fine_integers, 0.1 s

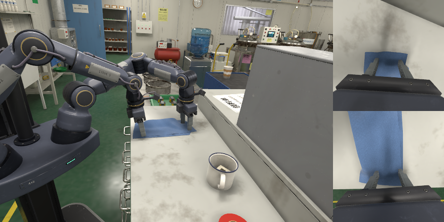R 317 322 16, 13 15 -98, 75 -67 0, 55. L 441 496 16, 6 9 -99, 86 -51 1, 55. Camera 790 -213 456, -50 75 -43, 82 57 6
31708,32199,1647,-27832,-12440,-2710,5510,44128,49553,1578,-26909,-15236,-1463,5510

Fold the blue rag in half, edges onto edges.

31729,32205,1486,-27899,-12324,-2696,4510,44130,49568,1347,-26896,-15228,-1503,4510
